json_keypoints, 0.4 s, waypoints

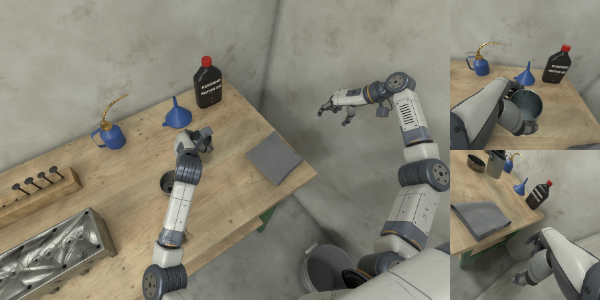R 451 -507 143, 4 2 -100, 87 49 5, 49, tips 15 3 125, 15 91 126, 6 44 74, -10 40 66, -21 39 59. L 616 -65 148, 20 -66 -72, -96 -30 0, 69, tips 15 -6 124, 21 -88 125, 4 -90 125, -13 -87 122, -28 -86 110. Camera 202 118 790, 45 -30 -84, -55 -83 0
{"right": {"points": [446.1, -509.3, 262.7, 421.3, -524.2, 141.2, 481.4, -490.0, 144.5], "thumb": [14.6, 3.1, 124.5], "index": [14.7, 90.8, 125.5], "middle": [6.4, 43.9, 74.1], "ring": [-9.8, 40.4, 65.8], "little": [-20.9, 39.4, 59.5]}, "left": {"points": [591.0, 14.0, 234.4, 573.2, -78.4, 147.7, 658.0, -52.1, 147.7], "thumb": [15.0, -5.6, 124.4], "index": [20.8, -88.2, 125.2], "middle": [4.3, -90.4, 125.3], "ring": [-12.5, -86.7, 121.7], "little": [-27.6, -85.8, 109.5]}}

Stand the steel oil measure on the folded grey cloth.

{"right": {"points": [445.8, -509.4, 262.9, 421.0, -524.3, 141.3, 481.2, -490.0, 144.6], "thumb": [14.5, 3.0, 124.5], "index": [14.7, 91.0, 125.5], "middle": [6.4, 43.9, 74.2], "ring": [-9.8, 40.2, 65.4], "little": [-20.7, 39.4, 59.6]}, "left": {"points": [542.6, -122.5, 233.4, 503.5, -204.9, 147.0, 577.5, -206.5, 146.8], "thumb": [15.4, -33.6, 121.3], "index": [20.1, -73.1, 124.3], "middle": [4.7, -81.3, 124.8], "ring": [-12.6, -83.0, 121.7]}}
